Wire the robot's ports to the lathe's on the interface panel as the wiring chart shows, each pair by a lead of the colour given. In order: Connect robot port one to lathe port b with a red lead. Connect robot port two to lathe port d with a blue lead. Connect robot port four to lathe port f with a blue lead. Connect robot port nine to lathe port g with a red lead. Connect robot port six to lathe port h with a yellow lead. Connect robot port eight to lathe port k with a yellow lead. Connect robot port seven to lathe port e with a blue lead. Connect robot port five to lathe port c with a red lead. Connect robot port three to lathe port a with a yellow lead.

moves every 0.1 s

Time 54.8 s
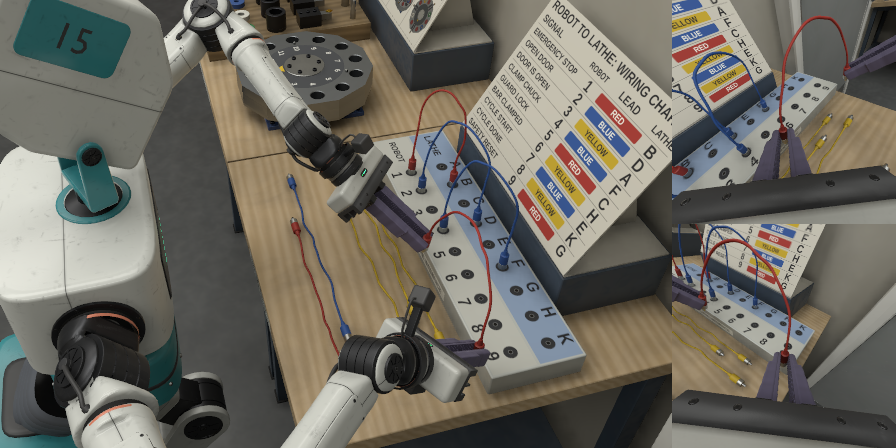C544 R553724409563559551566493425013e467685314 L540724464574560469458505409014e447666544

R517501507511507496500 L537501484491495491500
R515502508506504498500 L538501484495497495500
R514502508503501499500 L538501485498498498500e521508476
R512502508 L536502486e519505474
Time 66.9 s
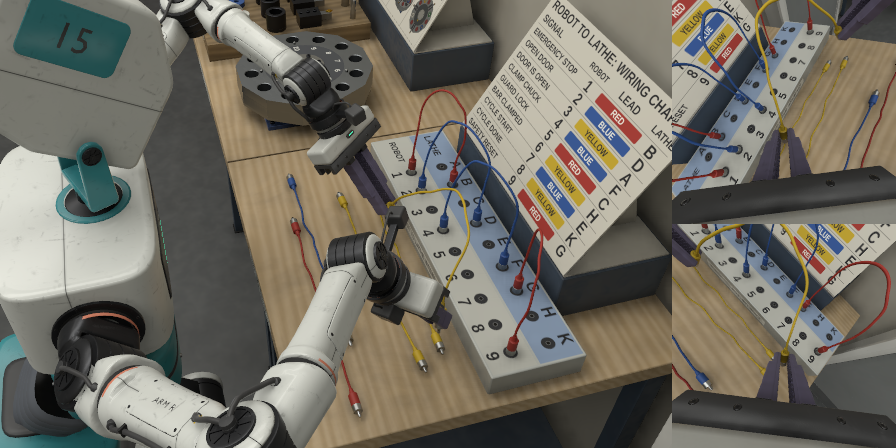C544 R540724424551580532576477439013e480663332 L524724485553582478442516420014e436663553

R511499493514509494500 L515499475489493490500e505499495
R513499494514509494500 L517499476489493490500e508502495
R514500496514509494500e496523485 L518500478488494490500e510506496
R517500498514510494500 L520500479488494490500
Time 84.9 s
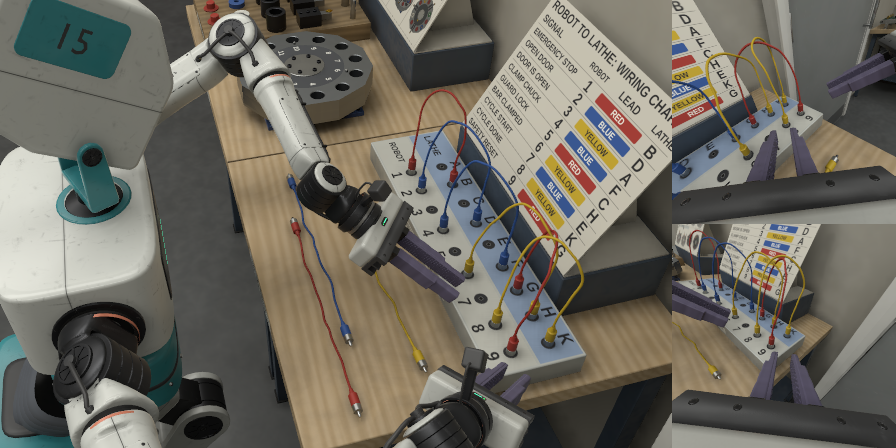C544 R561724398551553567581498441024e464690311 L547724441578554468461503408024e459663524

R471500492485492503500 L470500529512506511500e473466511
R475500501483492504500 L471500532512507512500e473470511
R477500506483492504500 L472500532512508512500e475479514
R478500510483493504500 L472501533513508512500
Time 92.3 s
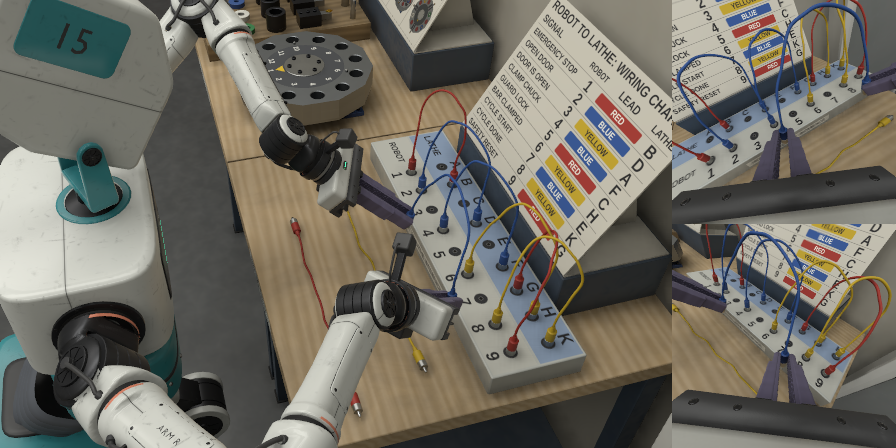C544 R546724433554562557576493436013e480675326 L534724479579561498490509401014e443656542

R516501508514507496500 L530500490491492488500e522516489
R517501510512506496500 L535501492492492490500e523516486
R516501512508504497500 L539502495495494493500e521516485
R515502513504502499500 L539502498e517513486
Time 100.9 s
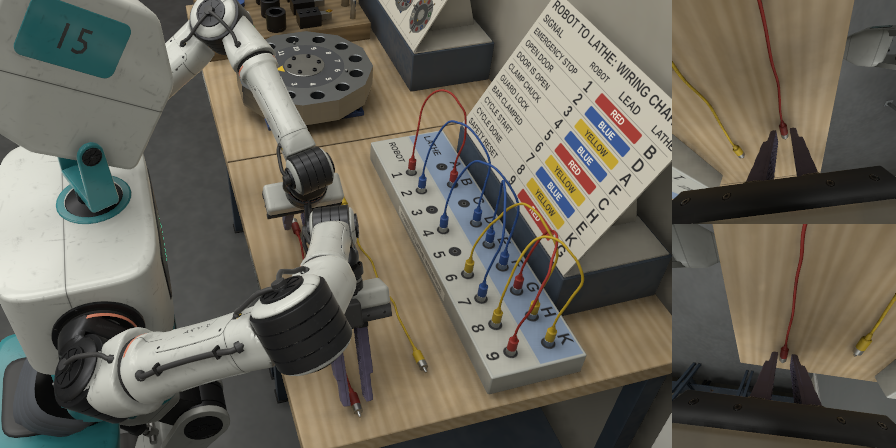C544 R508744402513587452597501526023e491654367 L482744498487587548404500474024e454655524

R500507500 L500507500
hold
L500501500
hold
hold
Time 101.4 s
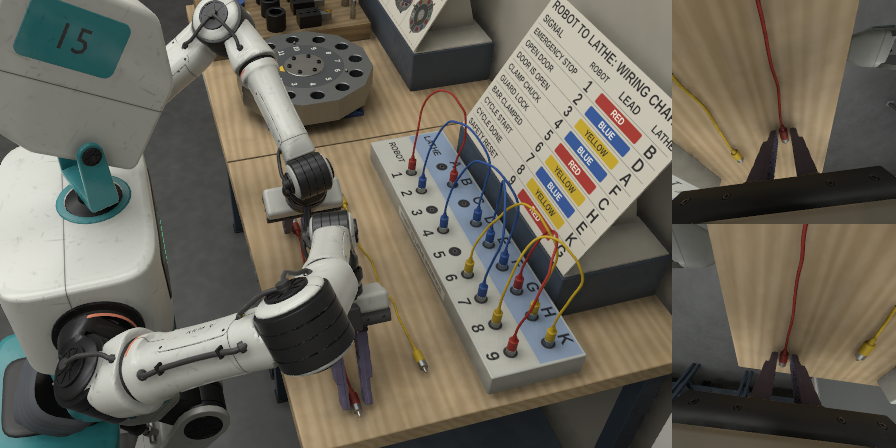C544 R508746402513587452597500526023e492655367 L482746498487587548403500474024e455655524

R500500500500500500476 L500500500500499500477
hold
hold
hold
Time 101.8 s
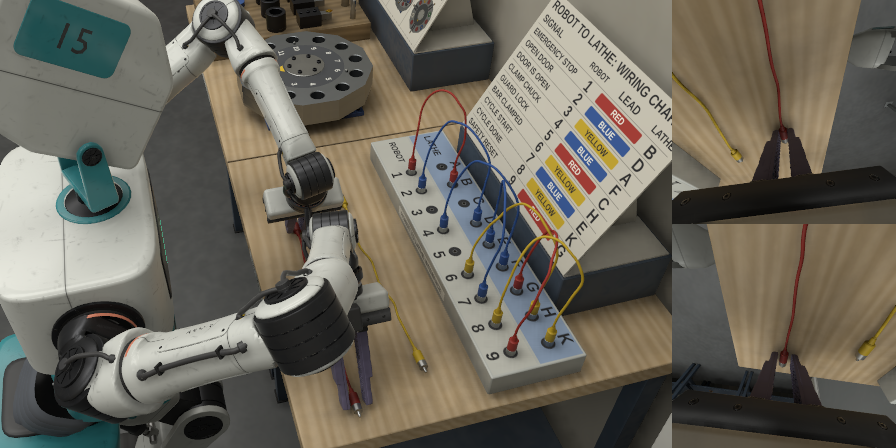C544 R508746402513587452597500526020e492655367 L482746498487587548404500473014e455656524

hold
hold
R499495501501500500500 L501495499499500499500
R500487504502501500500e494492497 L502487498498499498500
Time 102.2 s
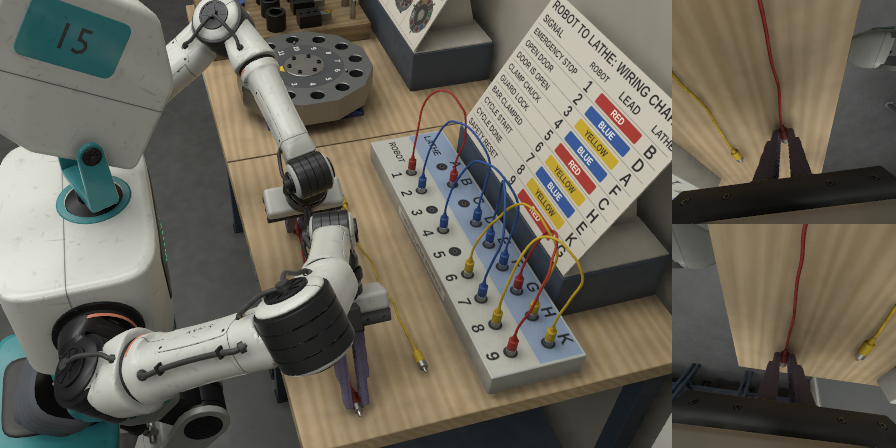C544 R508745402513587452597500526014e492654367 L482745498487587548404501473014e454655524

R501479508505502499500 L504479497497497496500
R503475512510505498500 L507475497494494492500
R506476514514507497500 L509476498491491489500e478486517
R507481515515507497500 L510481499490490488500
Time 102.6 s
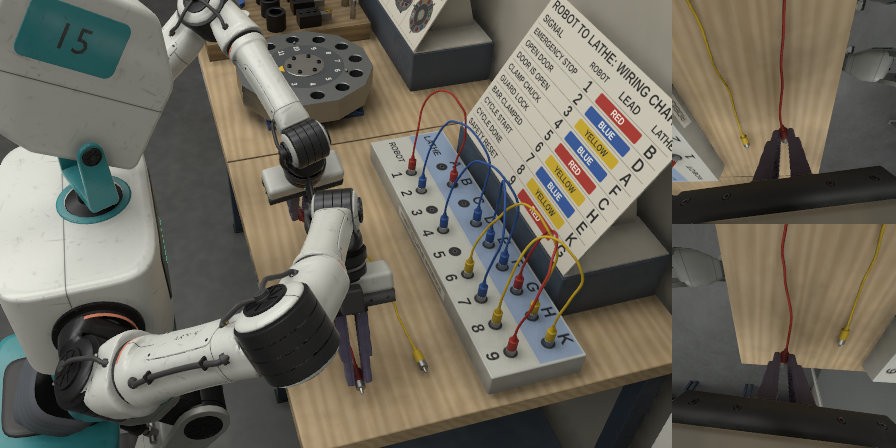C544 R509735407512592464598494519014e487651360 L485735497494592539407509464014e447650529

R508485515514506497500 L511485501491490488500
R510488517514506497500 L513488502491491488500
R510490518515507497500 L514490502491491487500
R511492518515507497500 L515491502491490487500
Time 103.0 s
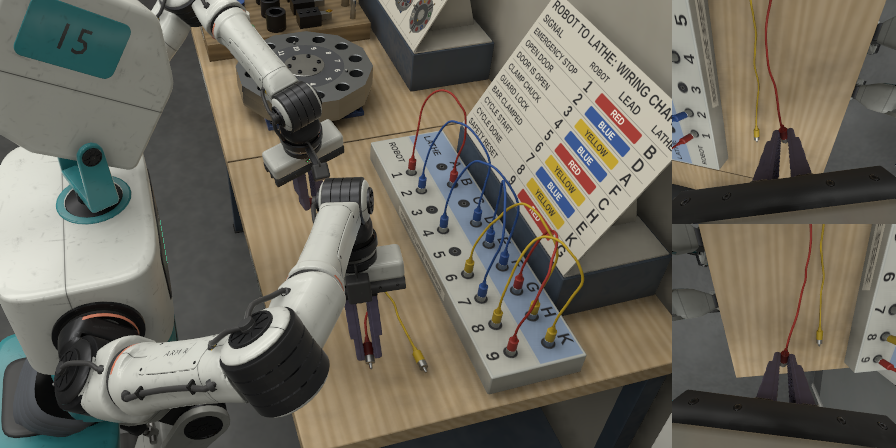C544 R513730414514598484599487507014e485652353 L490729498507597525416520449014e439648538

R512493518515507497500 L515493502491491488500
R512495519515506497500 L516494503490491488500
R512496520515506497500e497504489 L517496503490491487500
R512496520515507497500 L517496503491491487500
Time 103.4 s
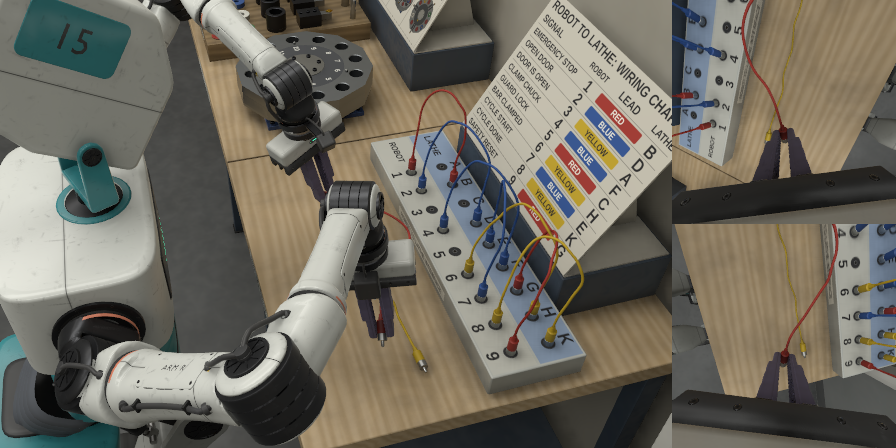C544 R518727422518598505598483493014e484654348 L497727499523596513429526434014e432650546

R513496520515507497500 L516496504491490488500
R513497520515506497500 L517497504491490488500
R513497520515506496500 L517498503491491488500
R513497520515507497500 L517497503490491487500e488505511
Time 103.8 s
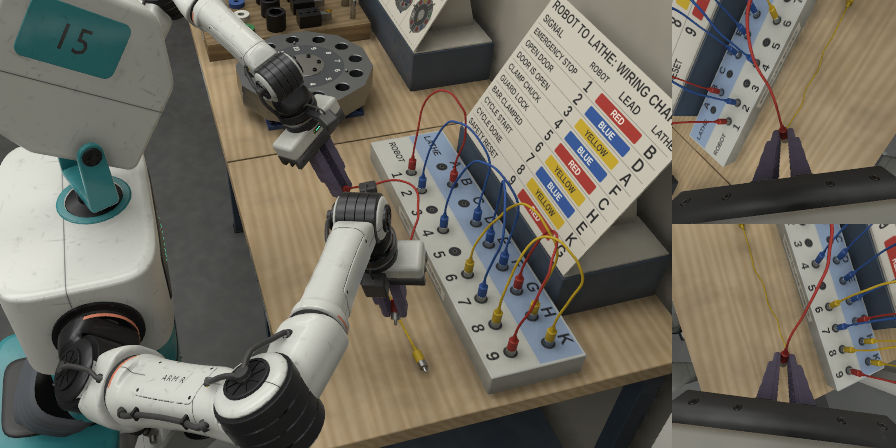C544 R524726431524594525596481479014e484657344 L505725500540592504445528421014e427653552

R513497520515507497500 L517497503490491487500
R513498520515507497500 L518497503491491488500
R513498520515507497500 L518498503491491488500
R514498520515507497500 L518498503490491487500
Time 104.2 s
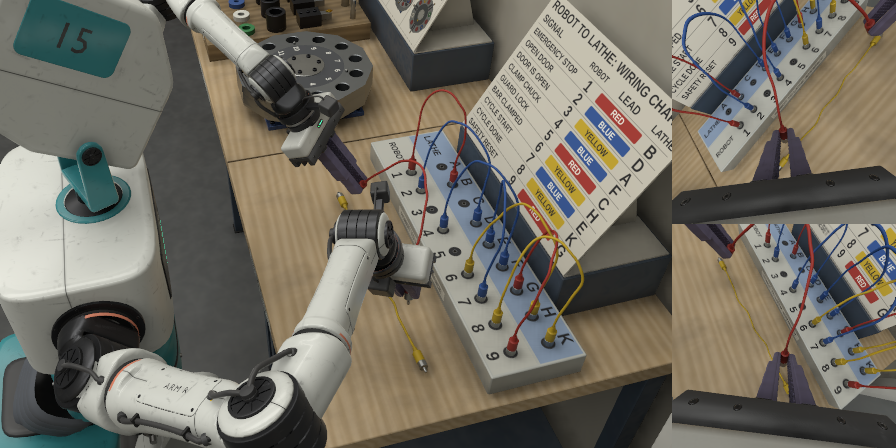C544 R530725440531585542592484465014e485661341 L513724502556583498462524411014e423656556

R513498520515506496500 L518499502490490487500
R513499520515506496500 L519499502491490488500
R514500520515507497500e503505501 L520499502491491488500
R514500520515507497500e504505503 L521500502491491488500
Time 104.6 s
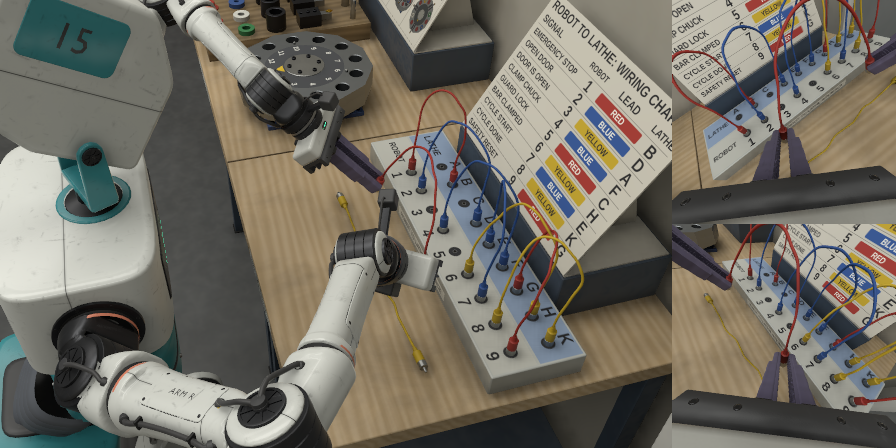C544 R536724449540572557587489452014e486664341 L521724503571570497479516403014e423661559

R513500520515506497500 L523500502490490487500
R512501518515506497500 L524500501490490487500
R513501519514506497500 L528501501491491488500e517515499
R514501520512506497500 L534501501493493489500e521512495
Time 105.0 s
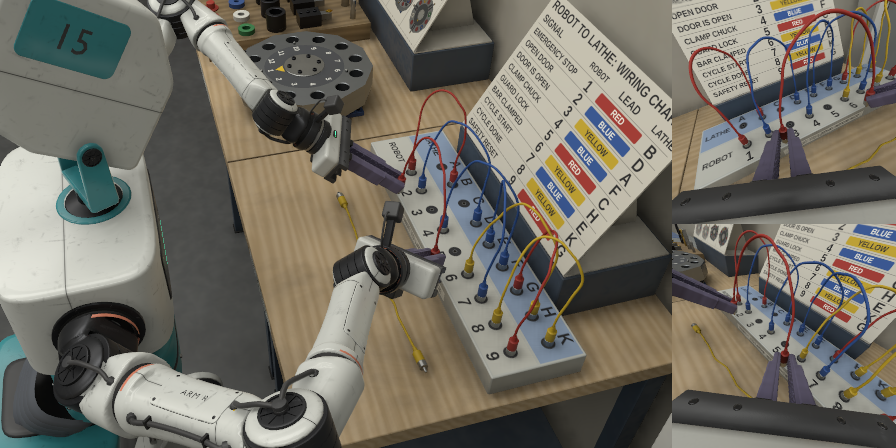C544 R542725458549556567582497443013e490670342 L532724503583556499496504400014e429667559

R515501520509504498500 L537501501495495492500
R514501518 L538502501
R512503516 L537503500
R512504514e507499517 L534503500e521501485
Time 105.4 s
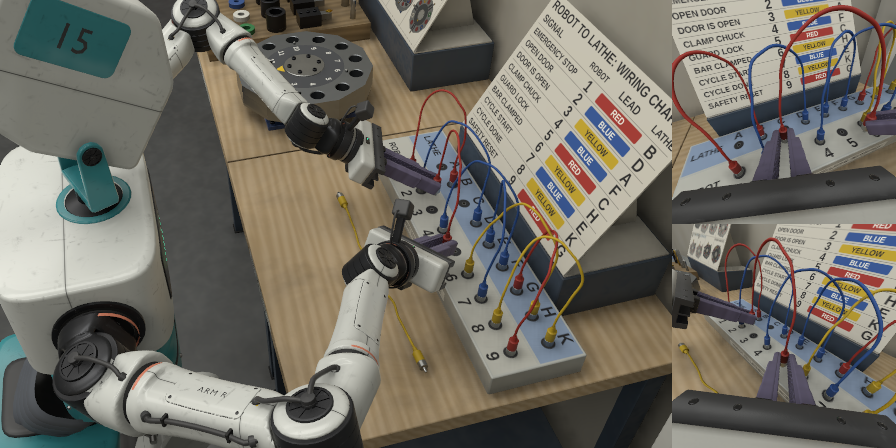C544 R548726467552550569580500440013e496675349 L549725504587550500500499400014e439671555

R511504512 L529504501
R508505511 L523504501
R506505509 L516504500
R505504505 L510504500
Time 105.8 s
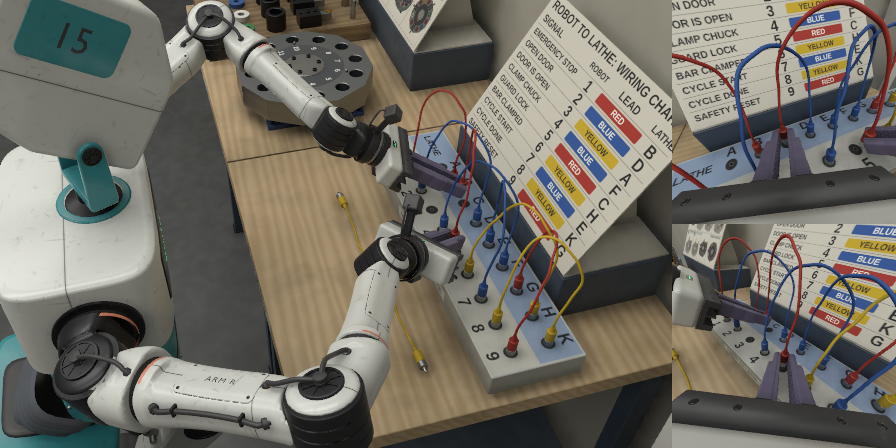C544 R552728472552550569580500440014e498676354 L560727504587550500500499400014e445673550

R503503502 L505502500
R501501501
R500500500 L500500500
hold
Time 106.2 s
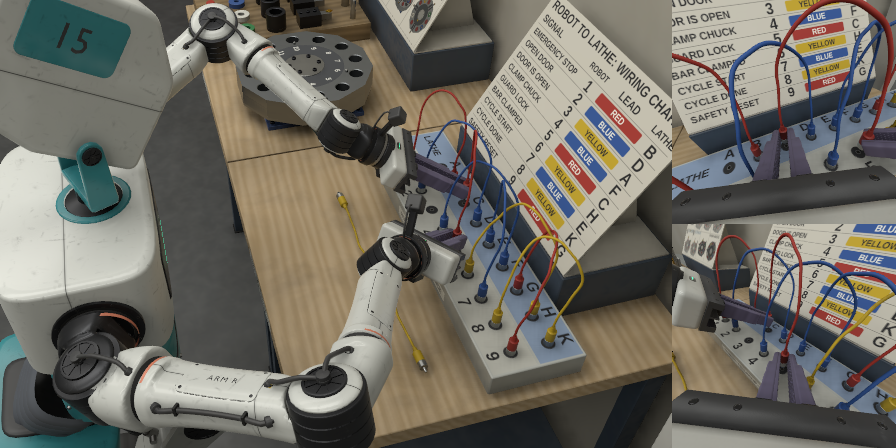C544 R553729472552550569580500440014e499676355 L561728504587550500500500400014e446673549

hold
hold
R500503500 L500503500
R501505500499500500500 L500506500500500499500
R501507500 L500507500
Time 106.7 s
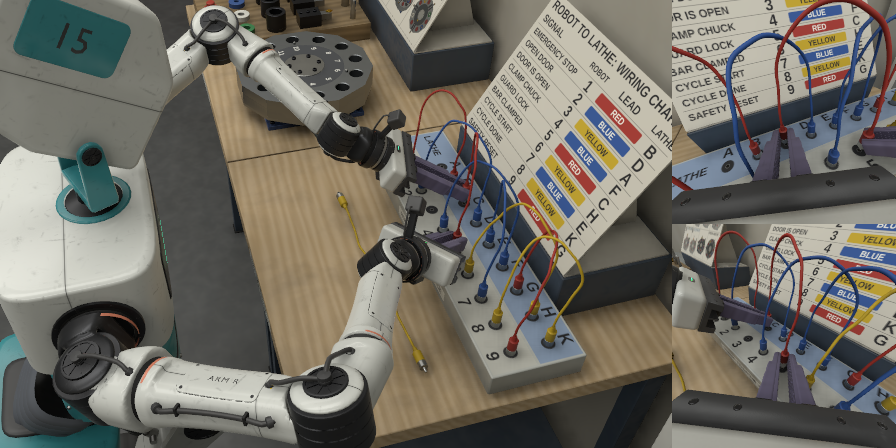C544 R553730472552551569580500440014e499677355 L561730504587549500500500400014e447675550

R500508500 L500507500
R500509500 L499510500
R500513499 L500514500e503505499
R500517499 L500517500e503506499
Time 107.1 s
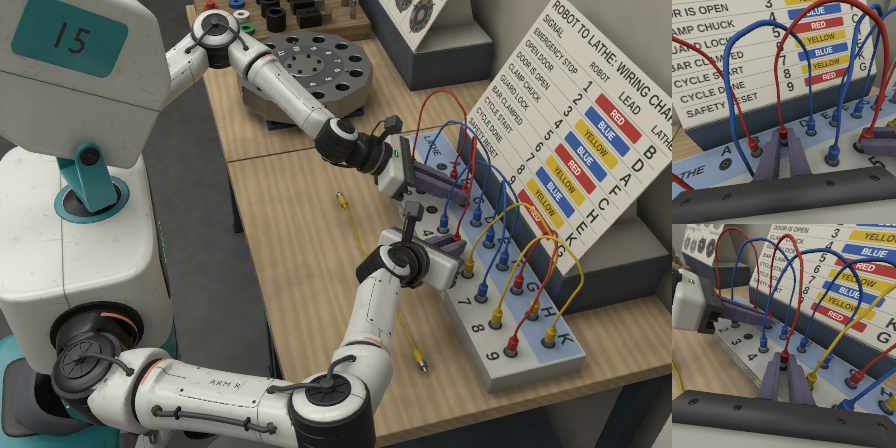C544 R553732472553549569580499440014e500680355 L561731504588547500500500400014e447677550

R500519499 L500520500e503507499
R500519499 L500520501500500503500e503504498
R500514499 L500515501e502501498
R500509499 L500510501
